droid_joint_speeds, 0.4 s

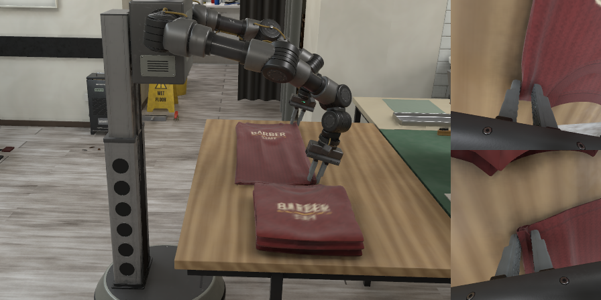R joints 82 13 -130 47 -65 31 39, 573 -283 24, -27 0 -96, -96 1 27, 17. L joints 82 15 -137 41 -63 38 -148, 580 341 24, -28 0 -96, -96 1 28, 18. Torso joints 825. Base. Camera 295 -1817 695, -1 94 -35, 100 2 2

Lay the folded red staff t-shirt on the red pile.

[0.07, 0.06, 0.07, 0.12, -0.01, -0.09, 0.04, 0.63, 0.09, 0.08, 0.10, 0.16, -0.01, -0.14, 0.04, 0.64, 0.000, 0.000, 0.000, 0.000]
